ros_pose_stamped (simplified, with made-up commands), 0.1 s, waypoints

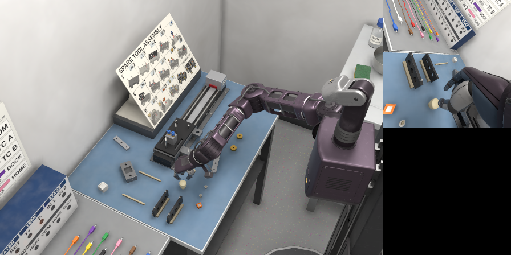R 538 -52 956, 2 -10 -99, 97 22 0, 11, tips 12 23 104, 13 56 106, 5 37 62, -8 35 54, -18 32 50. Base. Camera 264 920 2391, 16 -64 -75, -98 -22 -2
pose: {position: {x: 0.5384, y: -0.0520, z: 0.9556}, orientation: {x: 0.622, y: 0.781, z: -0.034, w: 0.039}}
gripper: {position: 0.0113}
thumb: {thumb_x: 0.0117, thumb_y: 0.0228, thumb_z: 0.1037}
index: {index_x: 0.0134, index_y: 0.0563, index_z: 0.1059}
middle: {middle_x: 0.0051, middle_y: 0.0370, middle_z: 0.0623}
ring: {ring_x: -0.0083, ring_y: 0.0346, ring_z: 0.0541}
little: {little_x: -0.0181, little_y: 0.0324, little_z: 0.0498}
base: {forward: 0.0000, left: 0.0000, turn_left: 0.000}

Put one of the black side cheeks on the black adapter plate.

pose: {position: {x: 0.5393, y: -0.0108, z: 0.9356}, orientation: {x: 0.721, y: 0.689, z: -0.057, w: 0.052}}
gripper: {position: 0.0118}
thumb: {thumb_x: 0.0117, thumb_y: 0.0223, thumb_z: 0.1037}
index: {index_x: 0.0132, index_y: 0.0558, index_z: 0.1059}
middle: {middle_x: 0.0051, middle_y: 0.0370, middle_z: 0.0624}
ring: {ring_x: -0.0083, ring_y: 0.0346, ring_z: 0.0551}
little: {little_x: -0.0178, little_y: 0.0324, little_z: 0.0494}
base: {forward: -0.0001, left: 0.0000, turn_left: 0.000}
